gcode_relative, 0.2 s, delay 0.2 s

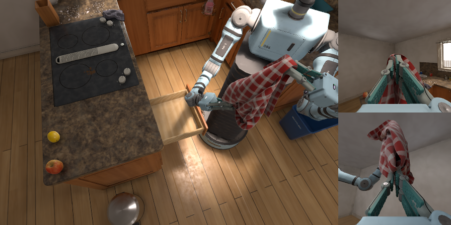R 462 -98 1266, 14 77 62, 98 -18 0, 3. L 467 -2 1556, 8 -94 34, -100 -9 0, 3. Camera 923 -159 1970, -39 -20 -90, -45 89 0

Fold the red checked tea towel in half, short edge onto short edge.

T1 G91 G1 X-1.8 Y-14.6 Z0.3 A-1.6 B-0.1 C-0.3 S5.7
T2 G91 G1 X0.0 Y0.0 Z0.0 A0.0 B0.0 C0.0 S0.0
